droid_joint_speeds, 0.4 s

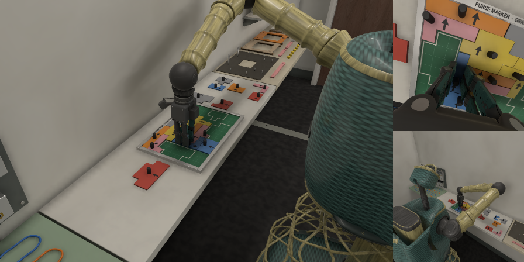R joints 113 23 66 116 104 69 -87, 595 52 34, 0 0 -100, -11 -99 0, 21. Torso joints 505. Camera 242 836 657, 30 -76 -57, -93 -37 1

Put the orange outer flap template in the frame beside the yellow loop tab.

[0.11, 0.11, 0.06, 0.04, 0.12, 0.10, -0.08, 0.75, 0.000]
